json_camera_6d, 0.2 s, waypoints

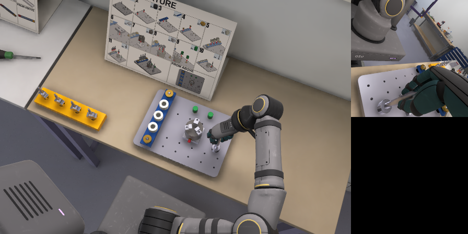R 131 71 1070, -1 38 93, -100 9 -4, 6, tips 12 28 105, 18 49 106, 3 44 105. Base. Camera 1126, 1 -38 -93
{"arm": {"position": [0.131, 0.071, 1.070], "rotation": [0.095, 0.923, -0.373, -0.995, 0.086, -0.040], "gripper": 0.006, "thumb": [0.012, 0.028, 0.105], "index": [0.018, 0.049, 0.106], "middle": [0.003, 0.044, 0.105]}, "base": [0.000, 0.000, 0.000]}

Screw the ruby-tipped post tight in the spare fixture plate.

{"arm": {"position": [0.132, 0.072, 1.071], "rotation": [-0.123, 0.920, -0.373, -0.992, -0.116, 0.042], "gripper": 0.000, "thumb": [0.013, 0.043, 0.101], "index": [0.017, 0.039, 0.103], "middle": [0.003, 0.045, 0.104]}, "base": [0.000, 0.000, 0.000]}
